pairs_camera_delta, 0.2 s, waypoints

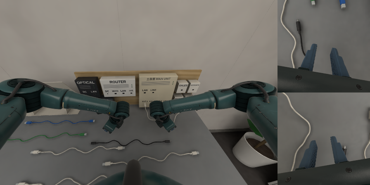R 179 191 533, 49 57 66, 37 55 -75, 31. L -171 195 527, -49 58 65, 33 -57 76, 31. Base. Camera 1333, 0 -80 -60

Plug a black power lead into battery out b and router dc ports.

R: position x=-25 y=+17 z=-18 rotation rx=+0.0 ry=+7.4 rz=+5.5 | L: position x=-18 y=+16 z=-17 rotation rx=+0.0 ry=-7.3 rz=-5.4 | base forward=+0 left=+0 turn_left=+0.0
